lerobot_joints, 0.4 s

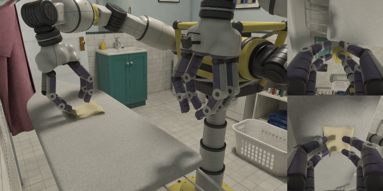R joints 112 -3 -111 47 -52 101 33, 767 11 941, -24 -6 -97, -94 -24 24, 53, tips 29 -39 235, 29 39 234, -29 39 234, -29 -39 234. L joints 143 67 -113 128 -62 95 -14, 468 422 1013, 9 -3 -100, 29 -96 5, 24, tips 29 25 235, 29 -25 234, -29 -25 234, -29 25 234. Torso joints 464. Camera 846 889 1253, -38 -86 -33, -91 40 -1
{"right_j1.pos": 112.1, "right_j2.pos": -3.5, "right_j3.pos": -111.0, "right_j4.pos": 47.4, "right_j5.pos": -51.7, "right_j6.pos": 101.0, "right_j7.pos": 33.1, "right_grip.pos": 26, "right_thumb_x.pos": 29.1, "right_thumb_y.pos": -39.4, "right_thumb_z.pos": 234.8, "right_index_x.pos": 29.5, "right_index_y.pos": 38.9, "right_index_z.pos": 234.3, "right_middle_x.pos": -29.5, "right_middle_y.pos": 39.3, "right_middle_z.pos": 234.4, "right_ring_x.pos": -29.5, "right_ring_y.pos": -39.3, "right_ring_z.pos": 234.5, "left_j1.pos": 143.1, "left_j2.pos": 67.2, "left_j3.pos": -112.6, "left_j4.pos": 127.9, "left_j5.pos": -62.4, "left_j6.pos": 95.1, "left_j7.pos": -14.4, "left_grip.pos": 12, "left_thumb_x.pos": 29.5, "left_thumb_y.pos": 24.9, "left_thumb_z.pos": 234.6, "left_index_x.pos": 29.5, "left_index_y.pos": -24.7, "left_index_z.pos": 234.4, "left_middle_x.pos": -29.5, "left_middle_y.pos": -25.2, "left_middle_z.pos": 234.5, "left_ring_x.pos": -29.5, "left_ring_y.pos": 25.1, "left_ring_z.pos": 234.2, "t1.pos": 464.0}

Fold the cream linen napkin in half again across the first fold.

{"right_j1.pos": 116.8, "right_j2.pos": 1.1, "right_j3.pos": -110.9, "right_j4.pos": 53.4, "right_j5.pos": -49.5, "right_j6.pos": 102.3, "right_j7.pos": 34.3, "right_grip.pos": 26, "right_thumb_x.pos": 29.1, "right_thumb_y.pos": -39.2, "right_thumb_z.pos": 234.8, "right_index_x.pos": 29.5, "right_index_y.pos": 39.1, "right_index_z.pos": 234.2, "right_middle_x.pos": -29.5, "right_middle_y.pos": 38.9, "right_middle_z.pos": 234.3, "right_ring_x.pos": -29.5, "right_ring_y.pos": -39.0, "right_ring_z.pos": 234.4, "left_j1.pos": 143.1, "left_j2.pos": 67.2, "left_j3.pos": -112.5, "left_j4.pos": 127.8, "left_j5.pos": -62.3, "left_j6.pos": 95.1, "left_j7.pos": -14.4, "left_grip.pos": 12, "left_thumb_x.pos": 29.5, "left_thumb_y.pos": 24.7, "left_thumb_z.pos": 234.8, "left_index_x.pos": 29.5, "left_index_y.pos": -25.0, "left_index_z.pos": 234.5, "left_middle_x.pos": -29.5, "left_middle_y.pos": -25.3, "left_middle_z.pos": 234.4, "left_ring_x.pos": -29.5, "left_ring_y.pos": 25.8, "left_ring_z.pos": 234.1, "t1.pos": 463.2}
